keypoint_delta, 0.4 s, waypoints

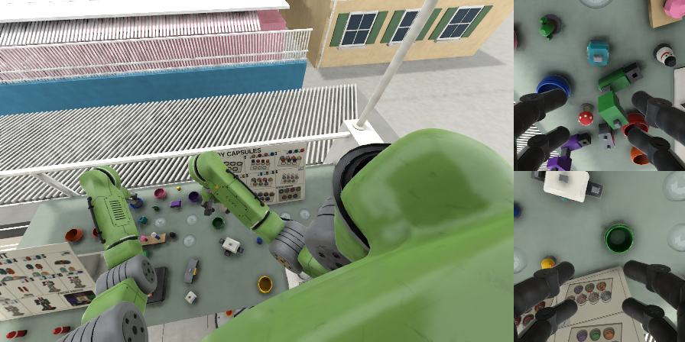R -137 665 302, 0 100 -1, -99 0 12, 40, tips 19 -28 146, 18 28 146, -18 28 146, -18 -28 146. L -537 715 307, -29 96 4, -16 0 -99, 54, tips 18 34 147, 18 -35 147, -18 -34 146, -18 34 146. Base. Camera 849, 0 82 57, 100 0 0

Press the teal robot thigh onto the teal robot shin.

R501499498505501501496500502t500500500i500500500m500500500r500500500 L501512499500501506499500497t500497500i500504500m500503500r500497500 B500500500
